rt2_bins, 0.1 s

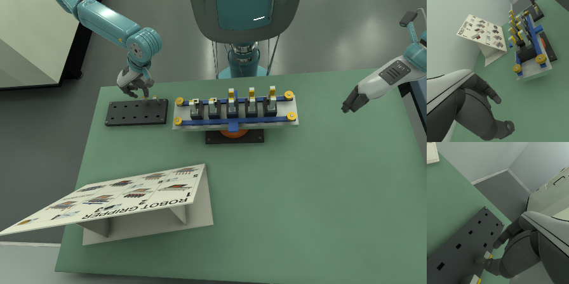R 434 -374 87, 0 0 -100, 2 -100 0, 13, tips 15 27 125, 16 67 126, 6 44 74. L 560 264 173, 0 0 -100, -50 86 0, 24, tips 16 -20 124, 15 -74 125, 6 -44 74. Base. Camera 850 -27 678, -36 -13 -92, -2 99 -13

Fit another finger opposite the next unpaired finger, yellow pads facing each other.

0 128 128 128 128 128 128 220 128 128 128 128 128 128 128 128 128 128 128 128 128 128 128 191 128 128 128 128 128 128 128 128 128 128 128 128
